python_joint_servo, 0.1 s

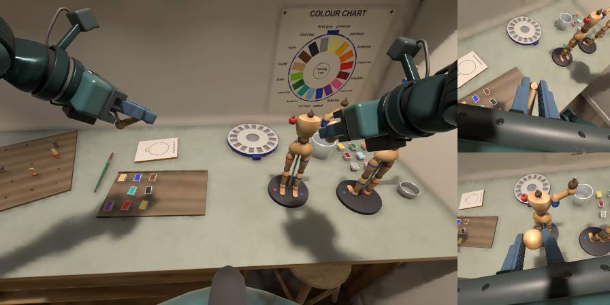R joints 89 68 -68 139 68 -79 57, 432 -202 319, 69 18 -70, 25 -97 0, 29. L joints 71 59 -44 126 85 -77 18, 447 154 347, 50 -50 -71, -71 -71 0, 15. Torso joints 408. Base. Head 0 41. Camera 113 -1 544, 75 0 -66, 0 -100 0
right.servo_j([1.558, 1.185, -1.195, 2.420, 1.184, -1.374, 0.994])
right.gripper.move(0.029)
left.servo_j([1.244, 1.023, -0.765, 2.193, 1.486, -1.347, 0.317])
left.gripper.move(0.015)
torso.move(0.408)
base.move(0.000, 0.000, 0.000)
head.move(-0.002, 0.720)

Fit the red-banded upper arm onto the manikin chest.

right.servo_j([1.559, 1.186, -1.194, 2.422, 1.185, -1.374, 0.995])
right.gripper.move(0.000)
left.servo_j([1.244, 1.023, -0.765, 2.194, 1.486, -1.347, 0.317])
left.gripper.move(0.000)
base.move(0.000, -0.011, 0.000)
